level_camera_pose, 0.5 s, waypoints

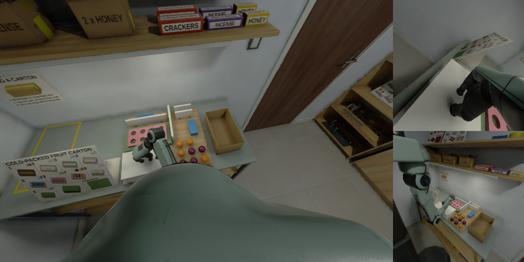R -317 795 294, 0 100 0, -97 0 -22, 11, tips 19 36 149, 21 77 150, 8 54 76, -14 51 68. Base. Head -12 57. Camera 871, 0 84 54, 100 0 0
R421699324500600500403500478011t500500500i500500500m500500500r500500500 B500500500 E500500

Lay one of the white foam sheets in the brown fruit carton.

R423688324500600500402500481000t501515496i502485496 E499500
